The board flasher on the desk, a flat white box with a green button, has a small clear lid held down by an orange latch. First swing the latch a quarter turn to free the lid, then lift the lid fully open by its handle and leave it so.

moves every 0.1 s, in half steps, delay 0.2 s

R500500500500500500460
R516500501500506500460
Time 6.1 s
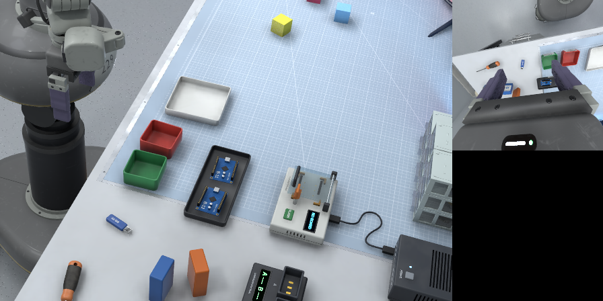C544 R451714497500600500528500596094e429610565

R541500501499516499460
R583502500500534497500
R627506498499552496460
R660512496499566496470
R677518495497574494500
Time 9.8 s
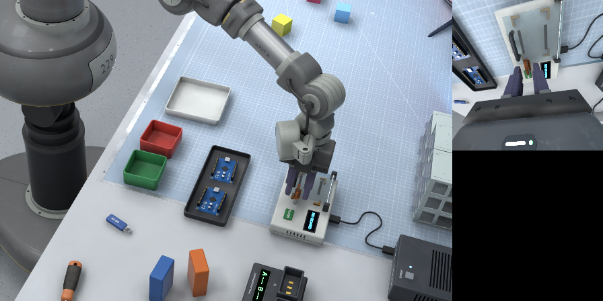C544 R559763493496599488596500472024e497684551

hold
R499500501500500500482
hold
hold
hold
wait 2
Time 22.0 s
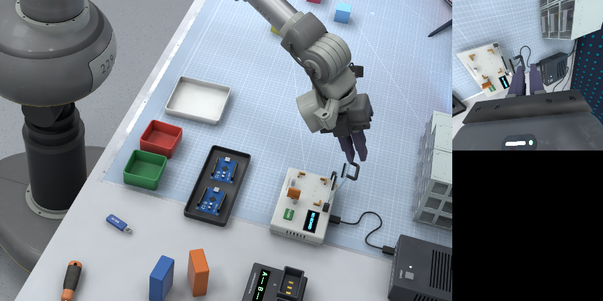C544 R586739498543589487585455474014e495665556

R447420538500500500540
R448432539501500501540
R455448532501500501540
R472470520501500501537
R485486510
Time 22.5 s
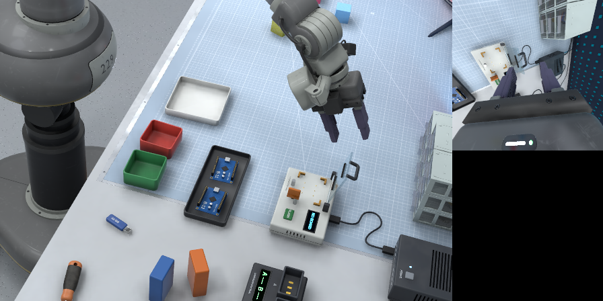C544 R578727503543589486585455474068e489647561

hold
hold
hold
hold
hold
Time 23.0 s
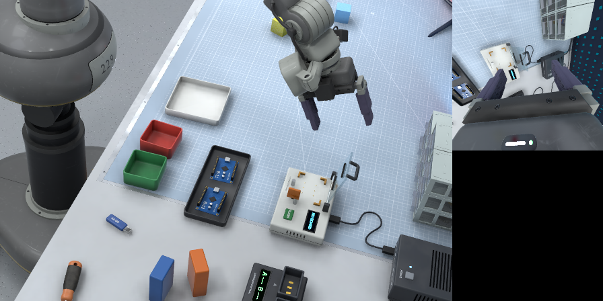C544 R576724505543589487585455473094e488644562

hold
hold
hold
hold
hold
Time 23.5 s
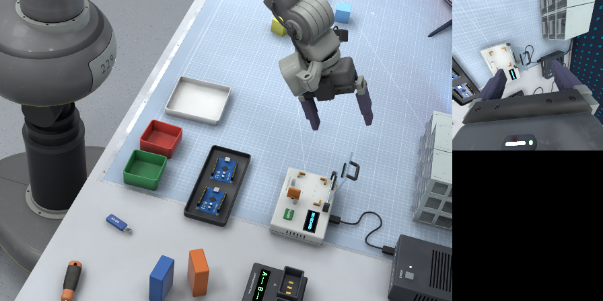C544 R576724505543589487585455473094e488644562

hold
hold
hold
hold
hold
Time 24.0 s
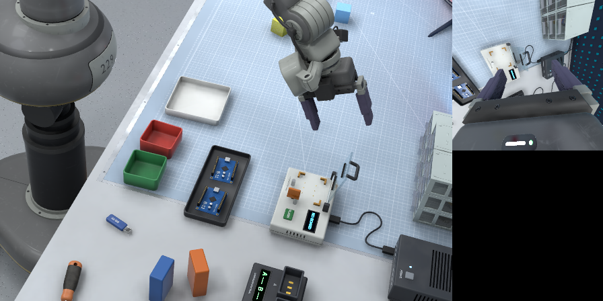C544 R576724505543589487585455473094e488644562

done
